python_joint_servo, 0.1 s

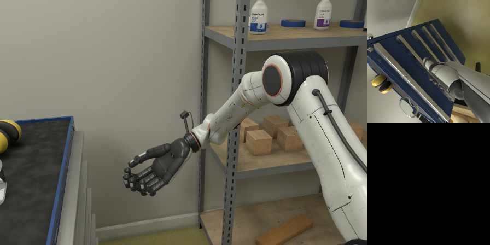R joints 38 45 87 47 90 13, 721 -164 125, 52 82 25, 26 12 -96, 0, tips 92 135 113, 33 114 149, 6 120 158, -19 111 150, -45 97 129. Torso joints 449. Camera 148 454 606, 47 -78 -40, -86 -52 0
arm.servo_j([0.672, 0.791, 1.527, 0.815, 1.569, 0.231])
arm.gripper.move(0.000)
arm.move_thumb(0.092, 0.135, 0.113)
arm.move_index(0.033, 0.114, 0.149)
arm.move_middle(0.006, 0.120, 0.158)
arm.move_ring(-0.019, 0.111, 0.150)
arm.move_little(-0.045, 0.097, 0.129)
torso.move(0.449)

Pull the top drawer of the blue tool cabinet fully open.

arm.servo_j([0.646, 0.800, 1.544, 0.882, 1.539, 0.281])
arm.move_thumb(0.092, 0.136, 0.114)
arm.move_middle(0.006, 0.119, 0.158)
